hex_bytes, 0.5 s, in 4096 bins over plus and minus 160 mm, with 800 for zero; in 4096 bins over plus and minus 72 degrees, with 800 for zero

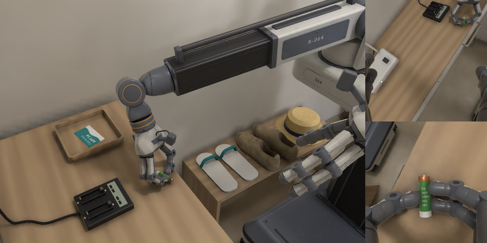R -46 655 551, 31 89 -32, -50 -13 -86, 9, tips 0 -15 129, 12 11 131, -12 12 130. L 179 367 348, -70 71 8, 40 30 87, 126, tips 0 75 145, 12 -74 147, -12 -74 147. Camera 662, 0 64 77, 100 0 0

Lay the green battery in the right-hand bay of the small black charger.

7D59815F27347AFA00FFF8007F480A80080E80C800800800800800800800800800000800800800800800800800800800
